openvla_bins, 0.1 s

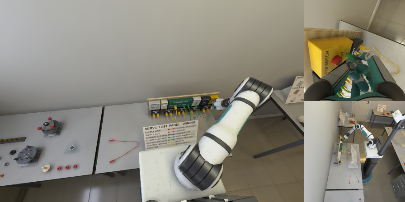R 564 40 1097, -5 12 99, -51 85 -13, 21, tips 0 33 85, 9 4 142, -7 -10 124, 1 11 143, 19 6 101. Base. Camera 1875, 0 -60 -80

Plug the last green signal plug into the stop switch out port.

128 129 128 128 128 128 37 128 128 128 128 128 128 128 128 128 128 128 128 128 128 128 128 128 128
